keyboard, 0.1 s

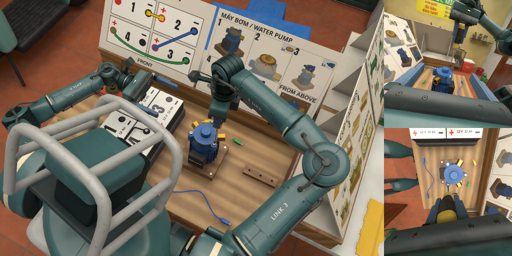R 101 847 553, -1 100 0, 27 0 96, 29. L -56 919 666, 88 1 -47, -47 -1 -88, 110. Base. Camera 1163, 3 85 52, 100 -3 0

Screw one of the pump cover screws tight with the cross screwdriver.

R> q9 x29
